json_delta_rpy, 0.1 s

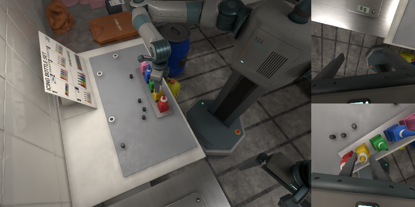R 449 -302 133, 0 0 -100, -88 -48 0, 43. L 550 262 297, 0 0 -100, 0 -100 0, 128. Base. Camera 826 55 876, -35 -35 -87, -73 69 2

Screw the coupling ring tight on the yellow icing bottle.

{"right": {"rotation": {"roll": 0.0, "pitch": 0.1, "yaw": 12.1}}}
